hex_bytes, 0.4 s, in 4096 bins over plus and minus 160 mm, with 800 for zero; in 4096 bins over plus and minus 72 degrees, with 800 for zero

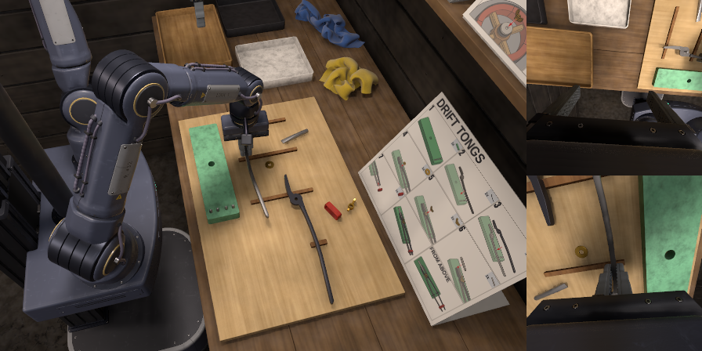R -39 866 703, 0 100 0, -99 0 -17, 8. L -167 639 990, 0 100 0, 25 0 -97, 110. Base. Camera 927, 1 81 58, 100 -1 0

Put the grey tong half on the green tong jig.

8067F47BC800800800FFF800800800800800800000800800800
